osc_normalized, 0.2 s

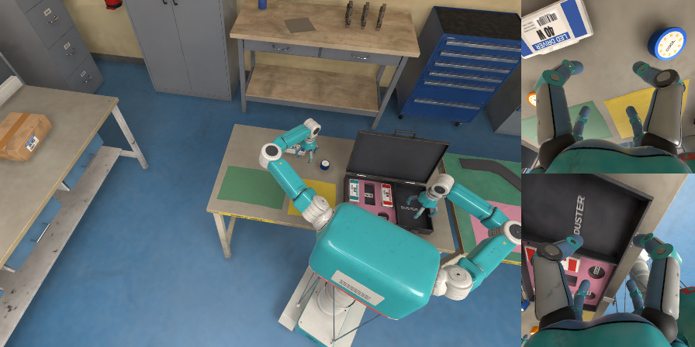R 401 -121 147, 0 0 -100, -100 7 0, 90, tips 0 -52 123, 52 0 123, 0 52 123, -52 0 123. L 438 498 105, 0 -1 -100, 74 -67 1, 89, tips 0 51 123, 51 0 123, 0 -51 123, -52 0 123. Base. Camera -564 162 1360, 49 31 -82, 54 -84 1

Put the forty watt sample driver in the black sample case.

[0.000, 0.000, 0.000, 0.000, 0.000, 0.000, -0.43, 0.000, 0.000, 0.000, 0.000, 0.000, 0.000, 0.000, 0.000, 0.000, 0.000, 0.000, 0.000, 0.120, 0.242, -0.047, 0.004, -0.003, 0.221, -0.42, 0.000, 0.000, 0.000, 0.000, 0.000, 0.000, 0.000, 0.000, 0.000, 0.000, 0.000, 0.000, 0.000, 0.000, 0.000]
